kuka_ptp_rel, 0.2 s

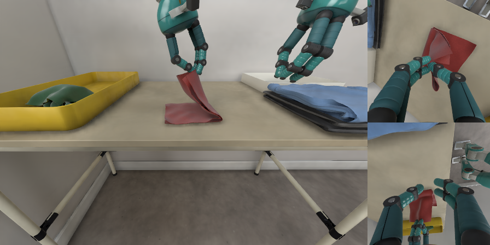R joints 96 81 -61 109 106 -80 -125, 488 -221 122, 0 26 -97, -100 8 2, 20, tips 0 -19 145, 12 18 147, -12 18 147. L joints 120 47 -85 88 107 -62 -2, 550 -27 121, 5 -37 -93, -40 84 -35, 0, tips 0 6 145, 12 -4 148, -12 -4 146. Torso joints 389. Base. Head 0 29. Camera 187 0 161, 88 0 -48, 0 -100 0

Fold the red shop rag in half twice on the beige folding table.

R: PTP_REL {A1 -0.03, A2 0.04, A3 0.01, A4 -0.01, A5 0.02, A6 0.02, A7 -0.06}
L: PTP_REL {A1 -2.87, A2 3.50, A3 1.14, A4 3.43, A5 -0.70, A6 3.69, A7 -1.71}
